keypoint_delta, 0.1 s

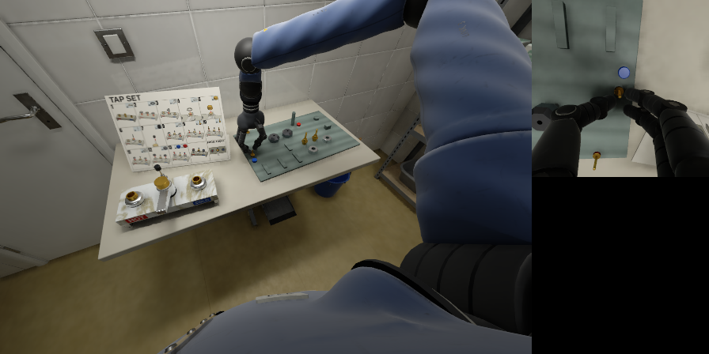R -66 537 622, -5 100 -5, -90 -7 -43, 11, tips 0 -18 175, 15 16 177, -15 16 177. Base. Camera 590, 0 77 64, 100 0 0

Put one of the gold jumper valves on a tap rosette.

R501504499503501502495501498t500501502i500497501m500497501
